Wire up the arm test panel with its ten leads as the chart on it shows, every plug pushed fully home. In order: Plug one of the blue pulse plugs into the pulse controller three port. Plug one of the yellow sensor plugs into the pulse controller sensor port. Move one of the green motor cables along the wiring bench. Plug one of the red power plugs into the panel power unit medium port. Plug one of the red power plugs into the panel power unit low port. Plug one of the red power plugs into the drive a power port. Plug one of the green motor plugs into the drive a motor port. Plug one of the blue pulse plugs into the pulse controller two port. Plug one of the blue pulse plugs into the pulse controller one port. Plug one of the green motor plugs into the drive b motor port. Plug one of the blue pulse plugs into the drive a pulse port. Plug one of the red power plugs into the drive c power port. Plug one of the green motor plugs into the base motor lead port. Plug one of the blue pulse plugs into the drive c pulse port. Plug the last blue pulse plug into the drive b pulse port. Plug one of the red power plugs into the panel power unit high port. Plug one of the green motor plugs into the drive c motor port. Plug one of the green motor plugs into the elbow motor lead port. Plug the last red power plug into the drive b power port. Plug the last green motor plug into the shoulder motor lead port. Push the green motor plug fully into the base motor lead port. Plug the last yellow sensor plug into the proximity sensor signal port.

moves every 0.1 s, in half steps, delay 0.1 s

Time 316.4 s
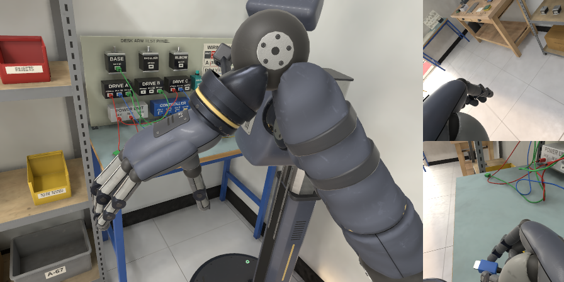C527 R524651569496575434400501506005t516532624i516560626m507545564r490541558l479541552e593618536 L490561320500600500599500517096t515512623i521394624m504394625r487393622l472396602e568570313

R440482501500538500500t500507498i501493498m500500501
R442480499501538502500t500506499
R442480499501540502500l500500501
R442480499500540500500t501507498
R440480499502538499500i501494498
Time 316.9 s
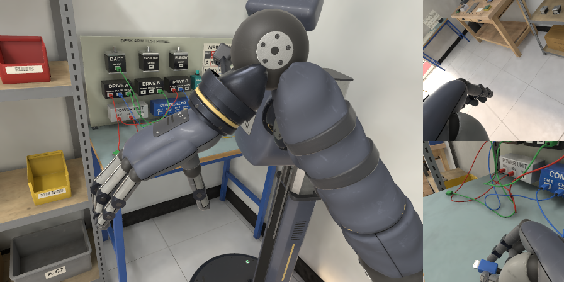C527 R507645569473575440409501541005t516532625i516560626m507545565r490542558l478541553e591623529 L490561320500600500599500517096t515512623i521394624m504394625r487393622l472396602e568570313

R438480500502538499500t501506498
R434478501500538500500
R436476500500538500500t500507498i501492498
R440476501502538499500i501493498
R440478499502540499500t500506498i501494498e461532483
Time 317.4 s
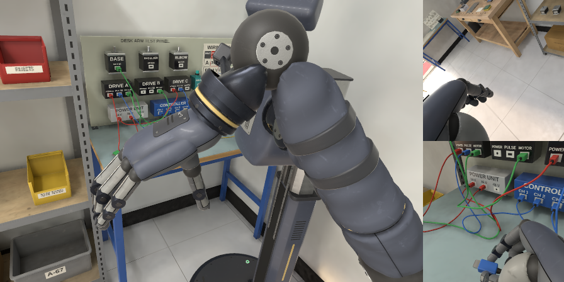C527 R489639570455576453429501570005t516532624i516560626m507545565r490542558l478541553e586628525 L490561320500600500599500517096t515512623i521394624m504394625r487393622l472396602e568570313

R439480497500540500500e448538483
R437480498500538500500t501507498i501493498e438538485
R440482499500538500500t501508498i501492498l500500499e431538487
R440480499502538499500t501507498i501493498e420540486
R439480497501538498500t501506499i501494498e414536487
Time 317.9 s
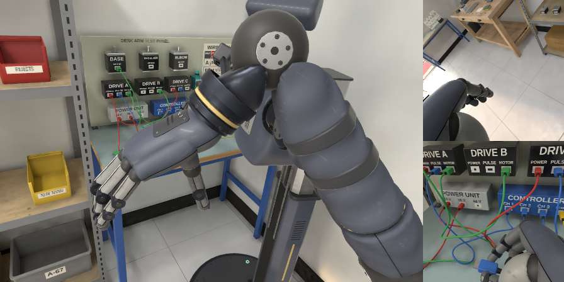C527 R472634570441576473458500591005t516532624i516560625m507545565r490542558l478541552e568639521 L490562320500600500599500517096t515512623i521394624m504394625r487393622l472396602e568571313

R437478496499538498500t501507499i501492498e421524506
R435480498500540500500i501493498e430512526
R436480500502540499500t501508498i501492498e434506540
R438478502502538499500t501510497i501490497m500500499r500501499e419504531
R443478502499538498500t501508498i501491498e403506509
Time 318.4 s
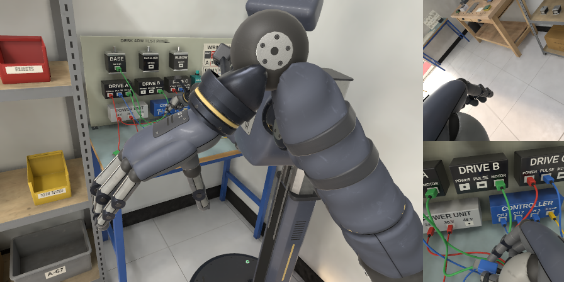C527 R455628570435576495493500600005t516532624i516560626m507545565r490542557l478541552e548643527 L490561320500600500599500517096t515512623i521394624m504394625r487393622l472396602e568570313

R449480503499538498500t501506498i501493498e397504494
R461480508501538498500e407500491
R473480515501540498500t501507498i501491497e420494494
R488478524499540498500t501506499i501494498e430490500
R495476530499538498500m500500501r500500501l501500501e437486504
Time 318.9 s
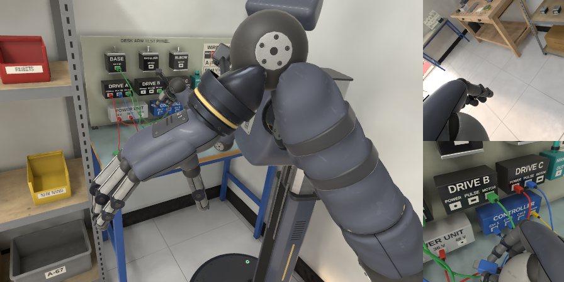C527 R446623574439577519529500596005t516532624i516559626m507545564r490543557l478541552e524642525 L490561320500600500599500517096t515512623i521394624m504394625r487393622l472396602e568570313

R497478530499538498500e435486496
R497478528499538498500e428486477
R497478528499538498500t502507498i501493498e426482472
R495478530499538498500e424476470
R490482540500538500500t502508498i501491498e426470478
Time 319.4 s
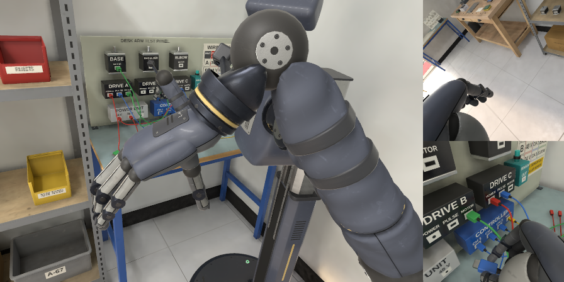C527 R445617583451578538561500579005t516532624i516560626m507545565r490543558l479541553e505637520 L490562320500600500599500517096t515512623i521394624m504394625r487393622l472396602e568571313

R482490550500538500500t501506498i501493498e430464491
R473502563499536498500t501508498i501491497r500500499l500500499e431458495
R468512568499532498500t501506498i501493497m500500499e435456504
R469516558500524500500i501493498
R478514543501518502500t501508498i501492498
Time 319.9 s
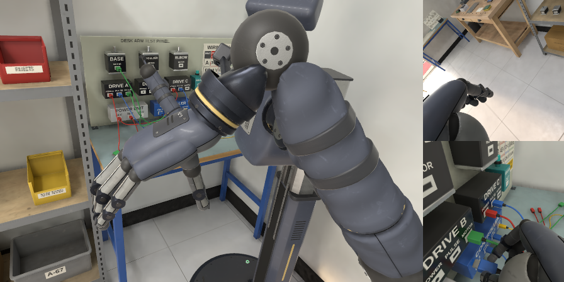C527 R439618599465579550582500557005t516532624i516560625m507545564r490542557l478541552e488627520 L490562320500600500599500517096t515512623i521394624m504394625r487393622l472396602e568571313

R488508526501510502500t501510497i501490497
R493502514500506500500t501508498i501492497m500500499r500501499
R496502507t501506499i501494498m499500500
R497502505500502500500m500500501r500500501
Rl501500501
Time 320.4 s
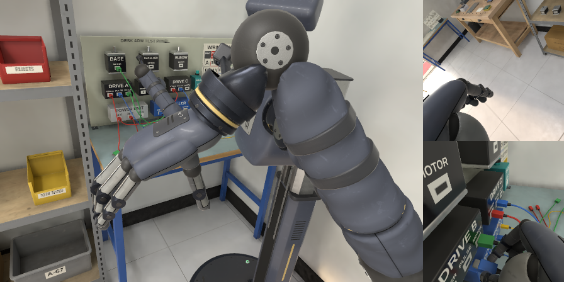C527 R437619603468579553585500552005t516532624i516560625m506545564r490543557l478541552e485624523 L490561320500600500599500517096t515512623i521394624m504394625r487393622l472396602e568570313

Rr500499501
hold
R500500500
hold
hold
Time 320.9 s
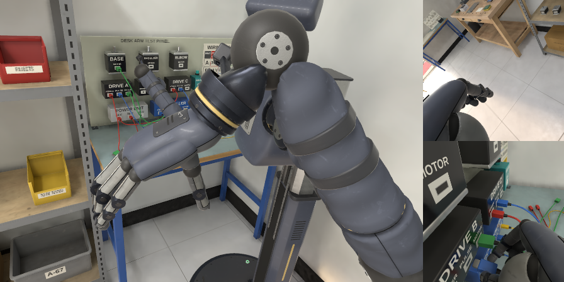C527 R437619604468579553586500552005t516532625i516560625m507544565r490542558l479541553e485624523 L490561320500600500599500517096t515512623i521394624m504394625r487393622l472396602e568570313

hold
hold
hold
hold
hold
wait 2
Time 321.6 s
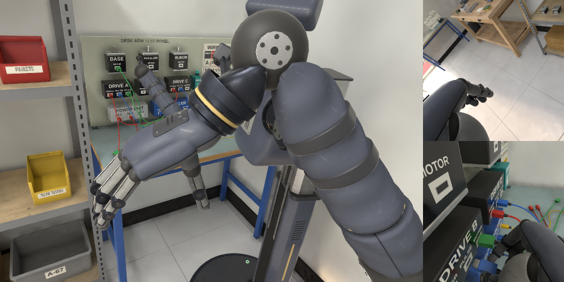C527 R437619604468579553585500552005t516532625i516560625m507544565r490542558l479541553e485624523 L490561320500600500599500517096t515512623i521394624m504394625r487393622l472396602e568570313

hold
hold
hold
hold
hold
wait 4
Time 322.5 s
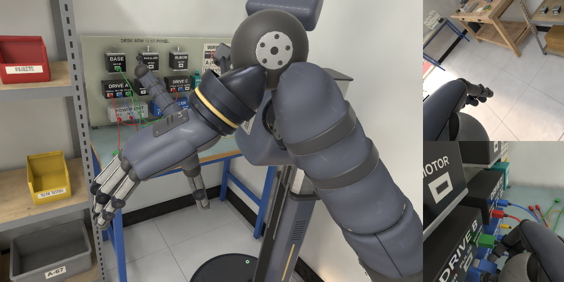C527 R437619604468579553585500552005t516532625i516560625m507544565r490542558l479541553e485624523 L490561320500600500599500517096t515512623i521394624m504394625r487393622l472396602e568570313

hold
hold
hold
hold
hold
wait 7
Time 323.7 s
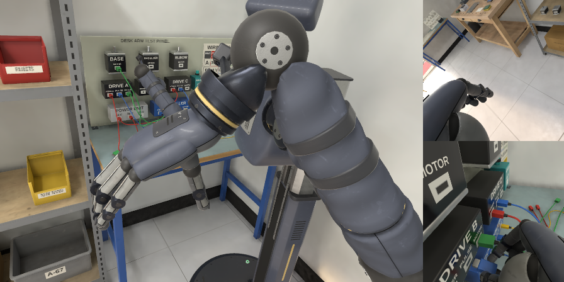C527 R437619604468579553585500552005t516532625i516560625m507544565r490542558l479541553e485624523 L490561320500600500599500517096t515512623i521394624m504394625r487393622l472396602e568570313

hold
hold
hold
hold
hold
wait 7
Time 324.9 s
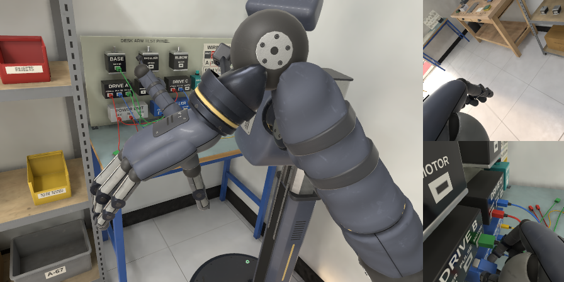C527 R437619604468579553585500552005t516532625i516560625m507544565r490542558l479541553e485624523 L490561320500600500599500517096t515512623i521394624m504394625r487393622l472396602e568570313

hold
hold
hold
hold
hold
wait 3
